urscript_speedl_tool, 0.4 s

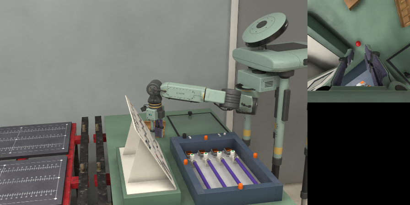R -4 768 1780, 1 100 0, 60 -1 80, 34. Base. Camera 1675, -1 32 95, 100 2 0

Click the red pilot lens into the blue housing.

speedl(in_tool([0.018, -0.003, 0.057, 0.00, 0.00, -0.02]), a=5)
rq_move(183)
set_base([0.000, 0.000, 0.000])
